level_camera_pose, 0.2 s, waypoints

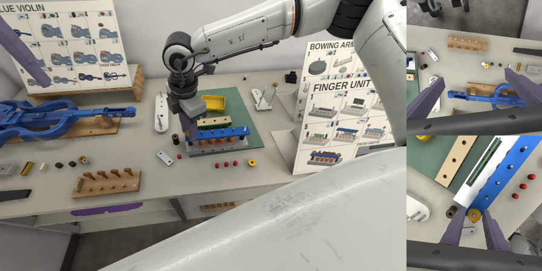R -46 408 318, 0 100 0, 57 0 -82, 36. L -357 164 227, 0 100 0, -93 0 -37, 128. Base. Head -22 53. Camera 510, 0 80 60, 100 0 0
R488602330500600500557500418036 L411541307500600500407500463128 B500500500 E500500

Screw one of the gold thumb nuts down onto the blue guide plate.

R489602330500600500587500451036
